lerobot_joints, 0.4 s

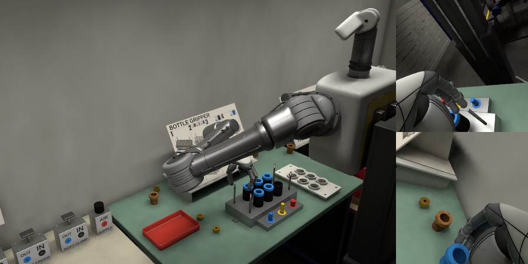R joints 42 55 -53 66 100 -43 -47, 696 -428 95, 1 -1 -100, 69 73 0, 34, tips 14 24 134, 25 74 135, 6 74 135, -11 44 67. L joints 39 53 -56 128 95 -81 -70, 384 154 185, 1 -1 -100, 79 61 0, 54, tips 13 -16 134, 26 -86 135, 6 -86 135, -11 -44 71. Torso joints 914. Base. Camera -484 1126 1016, 69 -59 -42, -66 -75 -1
{"right_j1.pos": 41.9, "right_j2.pos": 54.9, "right_j3.pos": -53.1, "right_j4.pos": 65.6, "right_j5.pos": 99.6, "right_j6.pos": -43.0, "right_j7.pos": -46.9, "right_grip.pos": 33, "right_thumb_x.pos": 14.2, "right_thumb_y.pos": 23.8, "right_thumb_z.pos": 133.8, "right_index_x.pos": 25.3, "right_index_y.pos": 73.6, "right_index_z.pos": 135.3, "right_middle_x.pos": 6.3, "right_middle_y.pos": 74.3, "right_middle_z.pos": 134.7, "right_ring_x.pos": -10.6, "right_ring_y.pos": 44.0, "right_ring_z.pos": 66.7, "left_j1.pos": 38.5, "left_j2.pos": 53.4, "left_j3.pos": -55.6, "left_j4.pos": 127.6, "left_j5.pos": 95.5, "left_j6.pos": -80.8, "left_j7.pos": -70.3, "left_grip.pos": 52, "left_thumb_x.pos": 12.8, "left_thumb_y.pos": -15.5, "left_thumb_z.pos": 134.2, "left_index_x.pos": 25.5, "left_index_y.pos": -86.1, "left_index_z.pos": 135.4, "left_middle_x.pos": 6.5, "left_middle_y.pos": -86.0, "left_middle_z.pos": 135.0, "left_ring_x.pos": -11.0, "left_ring_y.pos": -43.7, "left_ring_z.pos": 71.1, "t1.pos": 913.9, "forward.pos": 0.0, "left.pos": 0.0, "turn_left.pos": 0.0}

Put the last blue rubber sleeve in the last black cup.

{"right_j1.pos": 37.9, "right_j2.pos": 64.0, "right_j3.pos": -52.8, "right_j4.pos": 87.9, "right_j5.pos": 100.7, "right_j6.pos": -47.2, "right_j7.pos": -49.9, "right_grip.pos": 17, "right_thumb_x.pos": 14.2, "right_thumb_y.pos": 29.4, "right_thumb_z.pos": 133.0, "right_index_x.pos": 25.1, "right_index_y.pos": 70.1, "right_index_z.pos": 134.5, "right_middle_x.pos": 6.3, "right_middle_y.pos": 72.5, "right_middle_z.pos": 134.5, "right_ring_x.pos": -10.5, "right_ring_y.pos": 44.8, "right_ring_z.pos": 65.2, "left_j1.pos": 36.1, "left_j2.pos": 64.4, "left_j3.pos": -50.3, "left_j4.pos": 122.9, "left_j5.pos": 104.0, "left_j6.pos": -83.1, "left_j7.pos": -83.9, "left_grip.pos": 53, "left_thumb_x.pos": 12.8, "left_thumb_y.pos": -15.4, "left_thumb_z.pos": 133.9, "left_index_x.pos": 25.5, "left_index_y.pos": -86.1, "left_index_z.pos": 135.4, "left_middle_x.pos": 6.4, "left_middle_y.pos": -86.1, "left_middle_z.pos": 135.0, "left_ring_x.pos": -11.0, "left_ring_y.pos": -43.7, "left_ring_z.pos": 71.2, "t1.pos": 914.0, "forward.pos": 0.2, "left.pos": 0.0, "turn_left.pos": 0.0}
